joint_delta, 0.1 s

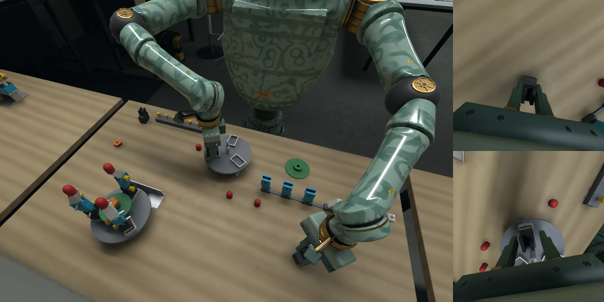R joints 95 26 -108 102 -120 86 -69, 440 -95 82, 0 0 -100, -86 -51 0, 44. L joints 82 26 -96 45 117 -70 -13, 645 243 36, 17 -19 -97, -75 -66 0, 23. Torso joints 366. Base. Camera 825 109 615, -58 -23 -79, -35 94 -2

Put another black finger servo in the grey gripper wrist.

R518506506511511514495500 L520516488538505493524477 B500500500
